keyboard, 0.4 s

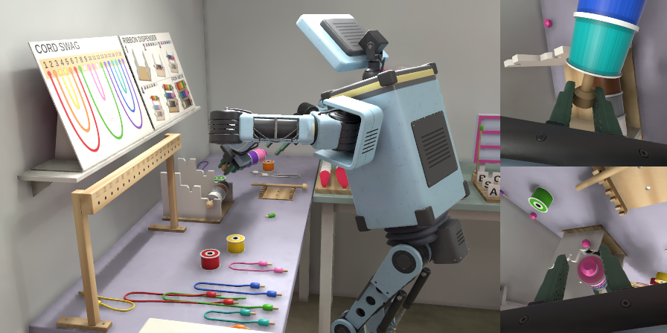R 85 501 1923, -70 67 -24, 66 49 -57, 42. L -104 521 1716, -47 74 47, 58 67 -47, 24. Base. Camera 685, -1 29 96, 100 2 0

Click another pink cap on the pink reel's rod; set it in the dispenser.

L> a5 r3 s12 k1 q3 x24
